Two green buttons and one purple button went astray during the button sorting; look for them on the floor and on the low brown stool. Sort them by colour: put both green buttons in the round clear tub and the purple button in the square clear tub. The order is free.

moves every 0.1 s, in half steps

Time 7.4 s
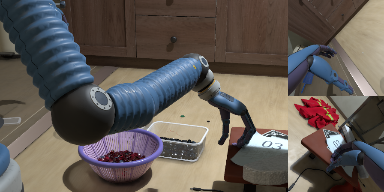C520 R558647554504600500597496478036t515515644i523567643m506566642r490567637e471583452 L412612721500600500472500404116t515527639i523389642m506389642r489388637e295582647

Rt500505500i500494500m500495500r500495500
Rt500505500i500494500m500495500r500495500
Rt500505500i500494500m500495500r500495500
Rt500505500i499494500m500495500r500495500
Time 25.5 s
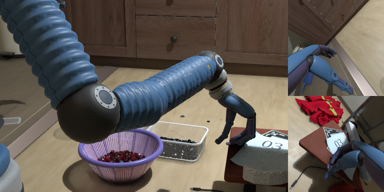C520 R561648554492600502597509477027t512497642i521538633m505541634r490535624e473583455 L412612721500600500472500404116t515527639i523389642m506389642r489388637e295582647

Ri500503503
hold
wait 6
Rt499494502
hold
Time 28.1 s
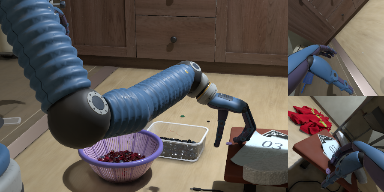C520 R564647554524597495594476478050t510478640i521541636m505543638r490535624e469585454 L412612721500600500472500404116t515527639i523389642m506389642r489388637e295582647

hold
Ri499494495m500493493r501494493
hold
Ri499495495m499494493r500496494
Ri499497495
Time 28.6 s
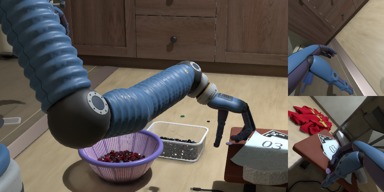C520 R564647554524597495594476478043t510478640i520535631m505536630r491529617e469585454 L412612721500600500472500404116t515527639i523389642m506389642r489388637e295582647

Rm500499498
Ri500499497
hold
hold
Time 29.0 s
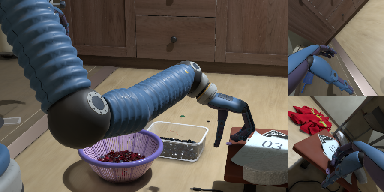C520 R564647554524597495595476478042t510478640i519533626m505535628r491529616e469585454 L412612721500600500472500404116t515527639i523389642m506389642r489388637e295582647

hold
Rt500499500
R500500500
R500504500
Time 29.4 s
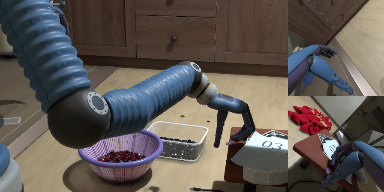C520 R564647554524597495595476478042t510477640i519533626m505535628r491529616e469585454 L412612721500600500472500404116t515527639i523389642m506389642r489388637e295582647

R500508500
R500506500t500501500
R500506500
R500504500t500499500
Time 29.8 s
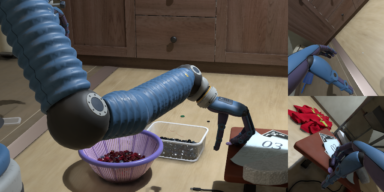C520 R564650554524597495595476478042t510477640i519533626m505535628r491529616e468586455 L412612721500600500472500404116t515527639i523389642m506389642r489388637e295582647

R500502500t500499500
R500500500t500499500
Rt500501500
R498498500
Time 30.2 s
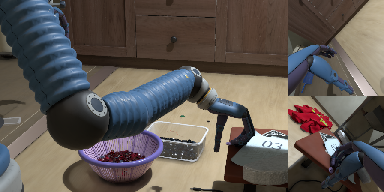C520 R564650554524597495595476478042t510477640i519533626m505535628r491529616e468586455 L412612721500600500472500404116t515527639i523389642m506389642r489388637e295582647

hold
R498498500
R500498500t500498499
Rt500499500
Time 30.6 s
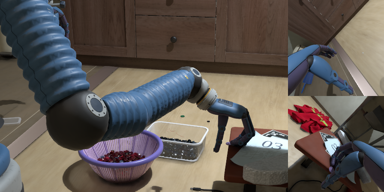C520 R564651554524597495594476478042t510477639i519533626m505535628r491529616e468586455 L412612721500600500472500404116t515527639i523389642m506389642r489388637e295582647

R500496500
Rt500499500
Rt500501500
hold
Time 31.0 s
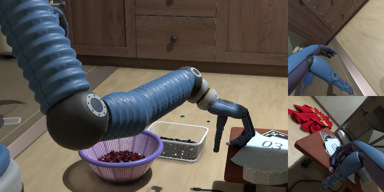C520 R564651554524597495595476478043t510477640i519533626m505535628r491529616e468586455 L412612721500600500472500404116t515527639i523389642m506389642r489388637e295582647

hold
Rt500499500
Rt499496498
Rt499498499
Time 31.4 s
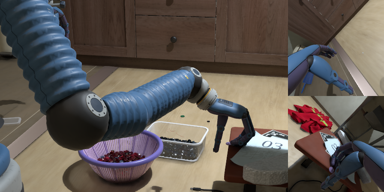C520 R564651554524597495595476478043t510476639i519533626m505535628r491529616e468586455 L412612721500600500472500404116t515527639i523389642m506389642r489388637e295582647

Rt500501500
Rt500499500
hold
Rt500500501
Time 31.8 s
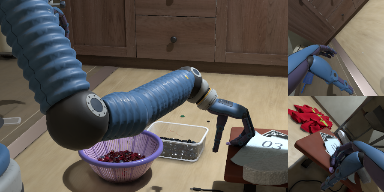C520 R564651554524597495595476478045t509474638i519533626m505535628r491529616e468586455 L412612721500600500472500404116t515527639i523389642m506389642r489388637e295582647

Rt501504501
Rt500501500
Rt500499500
hold
